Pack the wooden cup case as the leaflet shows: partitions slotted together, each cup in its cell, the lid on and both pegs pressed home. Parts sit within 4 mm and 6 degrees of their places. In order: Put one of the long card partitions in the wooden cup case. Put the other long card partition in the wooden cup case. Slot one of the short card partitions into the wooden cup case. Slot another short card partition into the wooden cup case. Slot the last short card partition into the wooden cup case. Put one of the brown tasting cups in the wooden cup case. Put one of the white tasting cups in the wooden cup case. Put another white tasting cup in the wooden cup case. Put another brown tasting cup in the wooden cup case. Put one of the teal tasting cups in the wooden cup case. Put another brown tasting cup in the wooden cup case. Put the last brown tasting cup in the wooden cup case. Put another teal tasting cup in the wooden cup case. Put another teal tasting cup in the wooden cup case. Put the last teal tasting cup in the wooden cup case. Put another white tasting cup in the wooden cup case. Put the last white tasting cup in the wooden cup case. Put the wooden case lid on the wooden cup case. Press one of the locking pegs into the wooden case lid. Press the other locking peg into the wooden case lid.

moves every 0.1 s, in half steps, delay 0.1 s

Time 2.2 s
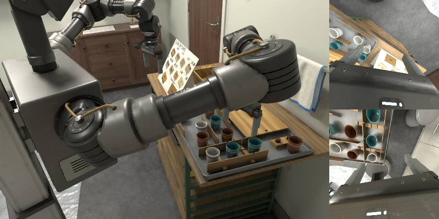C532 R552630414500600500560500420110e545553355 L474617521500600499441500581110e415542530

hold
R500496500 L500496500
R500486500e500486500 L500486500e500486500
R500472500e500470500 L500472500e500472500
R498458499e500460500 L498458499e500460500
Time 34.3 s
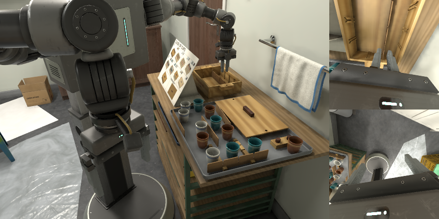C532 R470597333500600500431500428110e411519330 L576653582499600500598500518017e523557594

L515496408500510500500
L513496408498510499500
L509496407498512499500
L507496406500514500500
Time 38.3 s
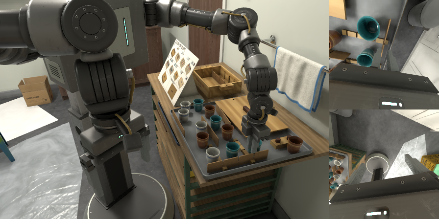C532 R470597333500600500431500428110e411519330 L570665421500600500526500403017e563560472

L498528506
L499532504
L499532504
L499528502
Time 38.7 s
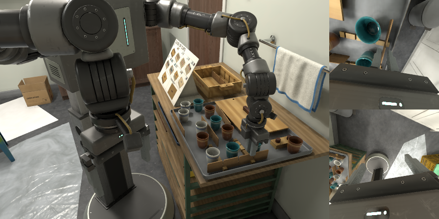C532 R470597333500600500431500428110e411519330 L570670422500600500525500403017e562564471

L500520500500500500500
L499514502
L500508500
hold
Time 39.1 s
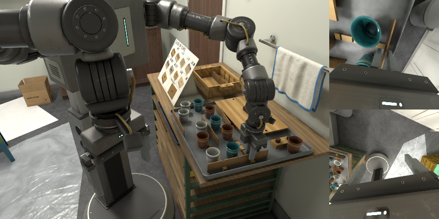C532 R470597333500600500431500428110e411519330 L570675423500600501525501403017e561567471

hold
hold
L500498500500500500483
hold
hold
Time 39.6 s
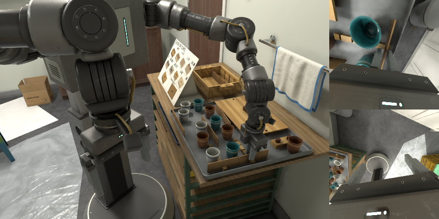C532 R470597333500600500431500428110e411519330 L570675423500600500525500403010e561568470

hold
hold
hold
L499488504
L499472502
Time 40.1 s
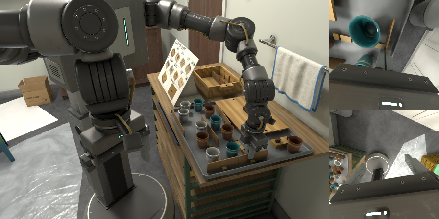C532 R470597333500600500431500428110e411519330 L570675422500600500525500403002e561567471

L501452502
R499498502 L499438502
L499424502500498500500e515442513
L500416506500496500500
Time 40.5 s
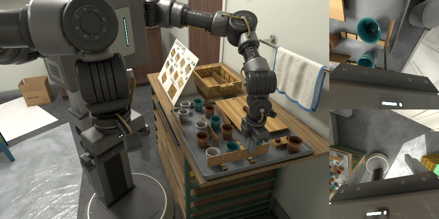C532 R470597333500600500431500427110e411519330 L570666423500600500525500403002e563561473

R498500499 L507432533502486501500
L511460560501474502500
L513484575499468502500
L515496577500466500500
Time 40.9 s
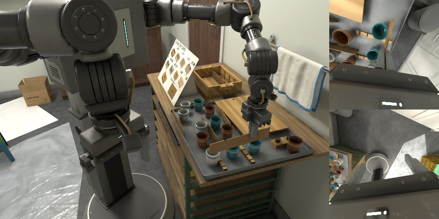C532 R470597332500600500431500428110e411520330 L571652429500600501536501407002e568551482

L516498580500464500500
L516496580500464500500
L514496579502466501500
Re500498500 L514498579502466501500e506494573
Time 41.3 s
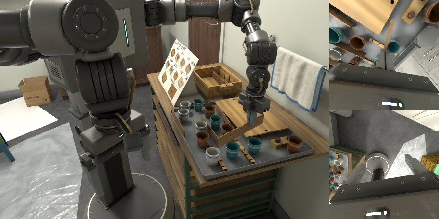C532 R470597333500600500431500427110e411520330 L574651447500600500559500419002e571551500

L515498582500466500500e504494576
L514498579500466500500e501498575
L513498583499464502500e497500580
L514496586500464500500
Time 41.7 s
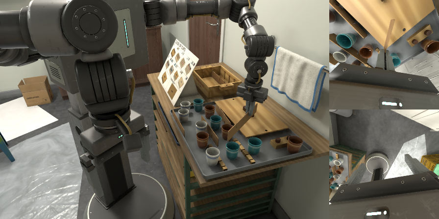C532 R470597333500600500431500428110e411520330 L577651464500600501578500437002e572550516

R500500500 L510498586502466501500
L507500590502466501500
L504502593500466500500
L499502596500468500500
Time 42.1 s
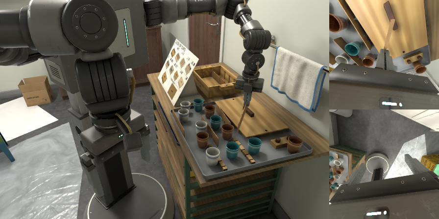C532 R470597333500600500431500427110e411520330 L580650483500600501591501460002e569550534

L497502595500470500500
L496500593500470500500
L494500590500472500500
L495500594502472501500
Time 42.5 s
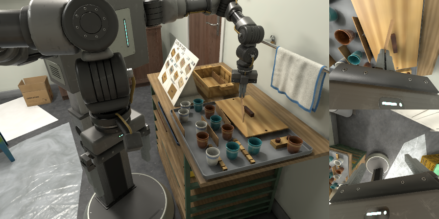C532 R470597333500600500431500427110e411520330 L579651504499600500598501482002e562551553

L495500594502472501500
L494500592500474500500
L491498593500476500500
L489496593500476500500
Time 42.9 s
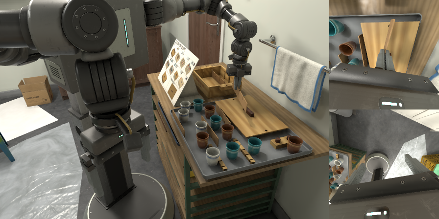C532 R470597333500600500431500428110e411520330 L578651526499600500600501505002e549552573

L485498592500478500500
L483500591501482498500
L481502592502486499500e434508553
L477502591502488501500
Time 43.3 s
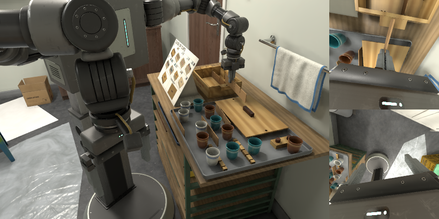C532 R470597333500600500431500428110e411520330 L575650544499600500598501519002e539552583

L473504590
L469504591500496500500
L469502589e432502538
L469502589
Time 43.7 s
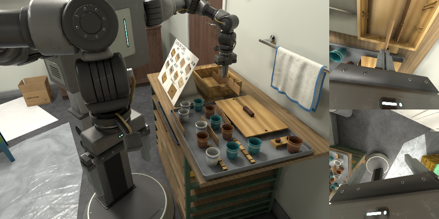C532 R470597333500600500431500428110e411520330 L570651564499600500597501525002e525553593

L468500588
L469498589
L471500590e453496519
L471504590e458500517
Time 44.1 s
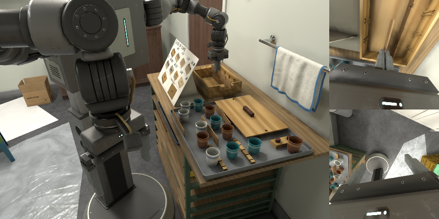C532 R470597333500600500431500428110e411519330 L563651583499600500597501525002e512552599

L472504581
L475502570
L479502556
L483504543
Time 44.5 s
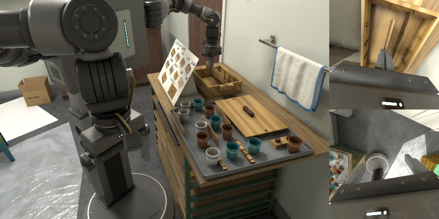C532 R470597333500600500431500427110e411520330 L557652601499600500597501525002e505551602

L490510528
L495516511
L499512502
L500504500
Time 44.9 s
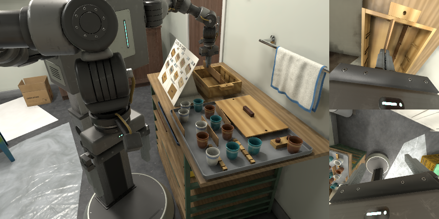C532 R470597333500600500431500428110e411520330 L554654607499600500597501525002e503552602

hold
hold
L498502499
L497506497
L497510497
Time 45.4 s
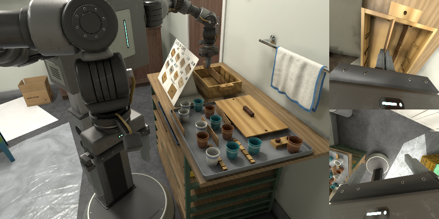C532 R470597333500600500431500428110e411520330 L554655607499600501597500525002e503552602

L497510497500498500500
L497510497
L499510498
L498510499
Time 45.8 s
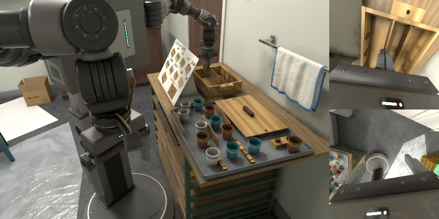C532 R470597333500600500431500428110e411520330 L554657607499600501597501526002e503553602

L500510500
L500512500
L500512500
L500510500
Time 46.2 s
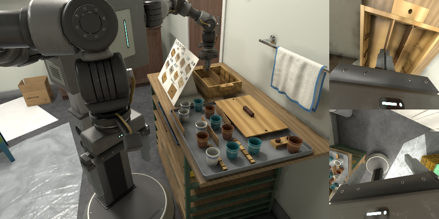C532 R470597333500600500431500428110e411520330 L554660607499600500597501526002e504554602

L500510500
L498510499
L498510499
L498510499
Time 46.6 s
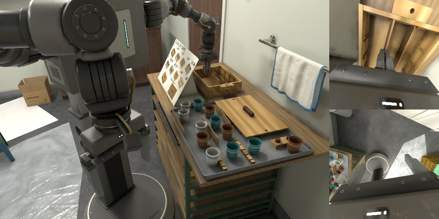C532 R470597333500600500431500428110e411520330 L554662607499600501597500526002e505556602

L498512499
L498512499
L498512499
L498510499
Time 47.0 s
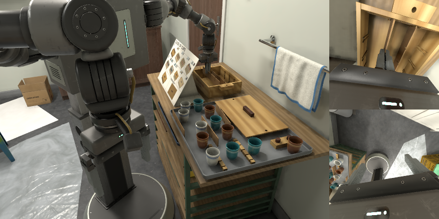C532 R470597333500600500431500428110e411520330 L554664607500600501597500526002e505557602

L498510499
L498512499
L498512499
L498510499
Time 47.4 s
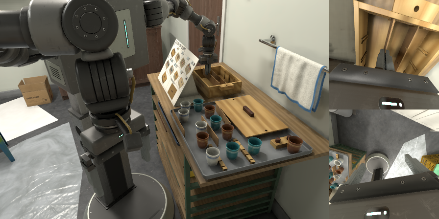C532 R470597333500600500431500428110e411520330 L554667607500600500597500526002e506558601

L498510499
L498510499
L500510500
L500512500
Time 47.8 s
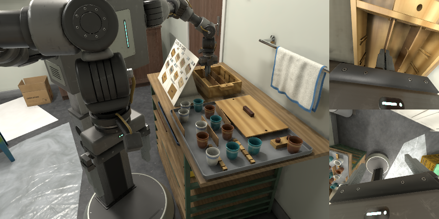C532 R470597333500600500431500428110e411520330 L554669607499600501597500526002e507560601

L499512498
L498512499
L498512499
L498512499
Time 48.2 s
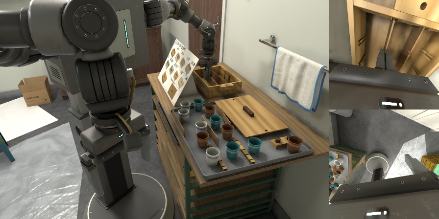C532 R470597333500600500431500427110e411520330 L554672607500600500597500526002e508561600

L498512499
L498510499
L498506499
L498504499
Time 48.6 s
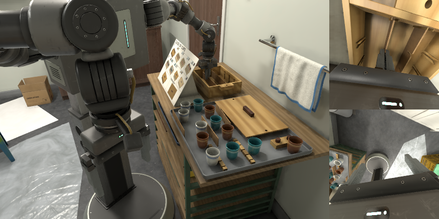C532 R470597333500600500431500428110e411520330 L554674607500600500597500526002e508563600

hold
hold
hold
L500500500500500500500
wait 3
L500500500500500500514
L500500500500500500512
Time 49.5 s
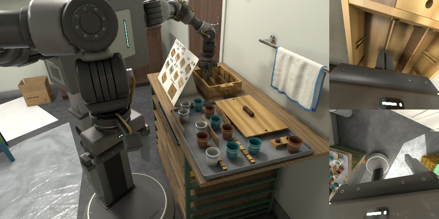C532 R470597333500600500431500428110e411520330 L554674607500600500597500526002e509563600

hold
hold
hold
hold
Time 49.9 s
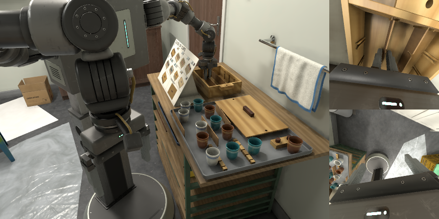C532 R470597333500600500431500428110e411520330 L554674607500600500597500526014e509563600

hold
hold
L500488500
L498472499
L496456499
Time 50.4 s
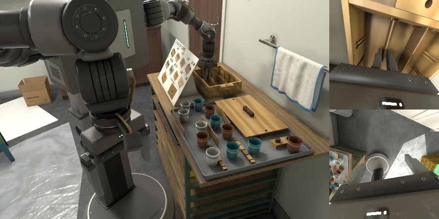C532 R470597333500600500431500428110e411520330 L554673607500600500597500526014e508562600

L499442498
L503426490
L506422479
L515446450e499478502
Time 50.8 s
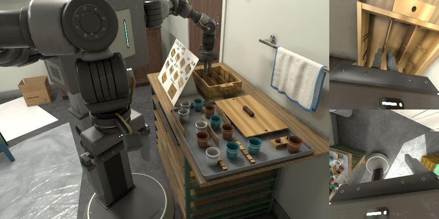C532 R470597333500600500431500428110e411520330 L554659605500600500597500526014e504552602

L523474421e518500497
L527492408e532508491
L525498407e541508487
L523498407e544508484
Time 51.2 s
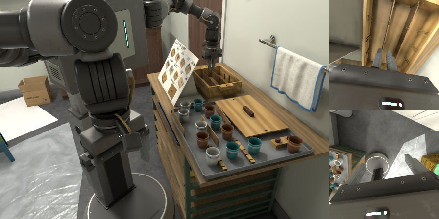C532 R470597333500600500431500428110e411520330 L558653591500600501597500526014e507552601

L522498406e547510481
L523496407e555508477
L525498407e559506471
L522500406e562506468
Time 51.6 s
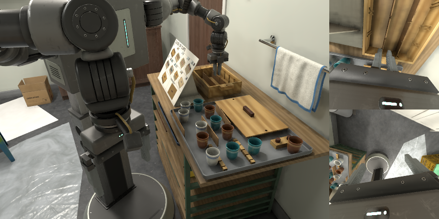C532 R470597333500600500431500428110e411520330 L563653571500600501597500526014e517553597

L520500404e566500461
L512502403499502502500e567504457
L506500402
L495502403500504500500
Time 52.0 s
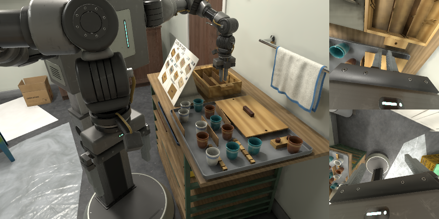C532 R470597333500600500431500428110e411520330 L568653548499600501597501525014e535554586

L492498402
L484500406500504500500
L477504408
L473504409498504501500
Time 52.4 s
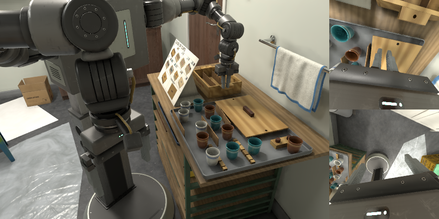C532 R470597333500600500431500428110e411520330 L566653529500600501597500523014e545554577

L473504409498506501500
L475506415e554498422
L477510424500504500500
L484522443
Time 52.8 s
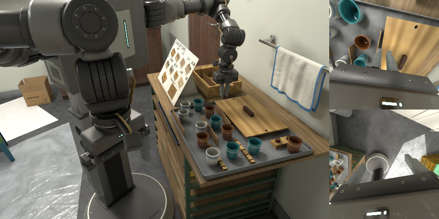C532 R470597333500600500431500428110e411520330 L560655510499600500598501520014e557554562

L487536465
L494538484
L499536496
L500528500
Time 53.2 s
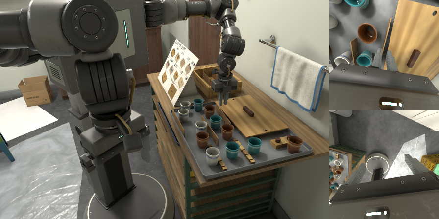C532 R470597333500600500431500428110e411520330 L557661501499600501598501519014e563557551

L498520499
hold
L500502500
hold
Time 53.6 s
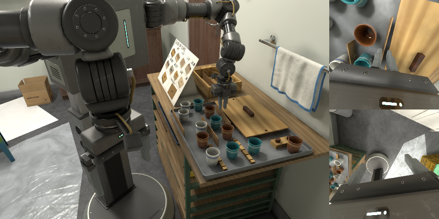C532 R470597333500600500431500427110e411520330 L557666501499600500598501519014e564559549

hold
L499506502500502500500
L499512502
L499520502
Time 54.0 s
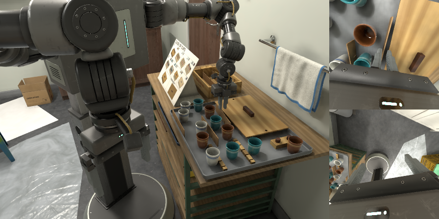C532 R470597333500600500431500428110e411520330 L557666501499600500598501518014e564559549

L499528502
L499526502
L499522502
L500516500
